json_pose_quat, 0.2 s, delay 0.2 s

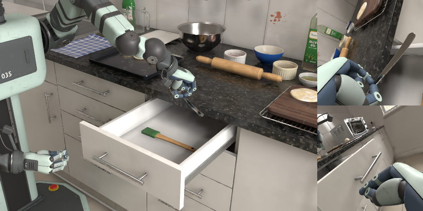R 395 -48 780, 0 98 -21, 100 0 0, 0, tips 11 42 101, 17 37 103, 3 42 105, -10 42 102. L 588 275 900, -12 13 -98, -47 -88 -5, 0, tips 15 -31 90, 16 -44 91, 5 -37 54, -8 -36 48. Camera 1155 -564 1391, -55 70 -46, 78 62 0
{"right": {"position": [0.395, -0.048, 0.780], "rotation": [0.444, -0.550, -0.550, -0.445], "gripper": 0.000, "thumb": [0.011, 0.042, 0.101], "index": [0.017, 0.037, 0.103], "middle": [0.003, 0.042, 0.105], "ring": [-0.010, 0.042, 0.102]}, "left": {"position": [0.588, 0.275, 0.900], "rotation": [0.047, -0.966, 0.241, 0.076], "gripper": 0.000, "thumb": [0.015, -0.031, 0.090], "index": [0.016, -0.044, 0.091], "middle": [0.005, -0.037, 0.054], "ring": [-0.008, -0.036, 0.048]}}

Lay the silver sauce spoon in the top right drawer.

{"right": {"thumb": [0.018, 0.071, 0.081], "index": [0.016, 0.020, 0.093], "middle": [0.004, 0.031, 0.098]}, "left": {"position": [0.566, 0.245, 0.888], "rotation": [0.039, -0.987, 0.134, 0.080], "thumb": [0.015, -0.035, 0.088], "index": [0.016, -0.042, 0.089], "middle": [0.005, -0.038, 0.054], "ring": [-0.008, -0.035, 0.049]}}
